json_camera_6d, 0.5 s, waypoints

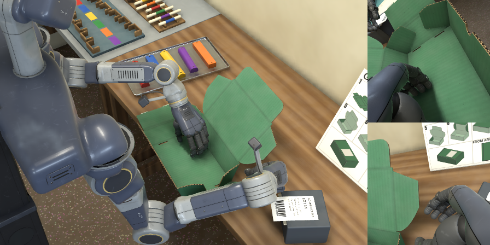R 198 126 1486, -36 3 93, 92 -16 36, 40, tips 15 19 125, 21 75 125, 4 75 125, -13 75 122, -28 77 109. L 10 71 1690, 3 71 71, -58 -56 59, 58, tips 15 -10 124, 21 -82 125, 4 -83 125, -12 -85 122, -27 -87 109. Base. Camera 1259, -3 -71 -70
{"right": {"position": [0.198, 0.126, 1.486], "rotation": [-0.161, -0.986, -0.029, 0.920, -0.161, 0.358], "gripper": 0.040, "thumb": [0.015, 0.019, 0.125], "index": [0.021, 0.075, 0.125], "middle": [0.004, 0.075, 0.125], "ring": [-0.013, 0.075, 0.122], "little": [-0.028, 0.077, 0.109]}, "left": {"position": [0.010, 0.071, 1.690], "rotation": [-0.817, 0.426, -0.387, -0.575, -0.565, 0.592], "gripper": 0.058, "thumb": [0.015, -0.010, 0.124], "index": [0.021, -0.082, 0.125], "middle": [0.004, -0.083, 0.125], "ring": [-0.012, -0.085, 0.122], "little": [-0.027, -0.087, 0.109]}, "base": [0.000, 0.000, 0.000]}

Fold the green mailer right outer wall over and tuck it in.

{"right": {"position": [0.169, 0.142, 1.433], "rotation": [-0.138, -0.982, -0.130, 0.948, -0.169, 0.269], "gripper": 0.041, "thumb": [0.015, 0.019, 0.124], "index": [0.021, 0.074, 0.125], "middle": [0.004, 0.075, 0.125], "ring": [-0.013, 0.075, 0.122], "little": [-0.028, 0.077, 0.109]}, "left": {"position": [0.009, 0.080, 1.700], "rotation": [-0.818, 0.424, -0.389, -0.574, -0.562, 0.595], "gripper": 0.058, "thumb": [0.015, -0.010, 0.125], "index": [0.021, -0.083, 0.125], "middle": [0.004, -0.084, 0.125], "ring": [-0.012, -0.084, 0.122], "little": [-0.028, -0.086, 0.109]}, "base": [0.000, 0.000, 0.000]}
